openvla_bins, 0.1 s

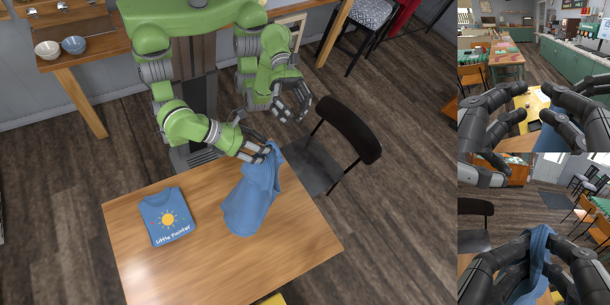R 98 -7 715, 86 27 43, 18 63 -75, 0, tips 18 -6 148, 18 9 148, -18 8 148, -18 -8 148. L 174 -98 699, 13 95 -29, -99 10 -13, 14, tips 19 15 146, 18 -15 146, -18 -15 146, -18 15 146. Base. Camera 1205, 6 -50 -86

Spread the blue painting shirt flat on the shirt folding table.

128 128 128 128 128 128 0 128 128 128 128 128 128 128 128 128 128 128 128 128 128 128 128 128 128 36 128 128 128 128 128 128 128 128 128 128 128 128 128 128 128
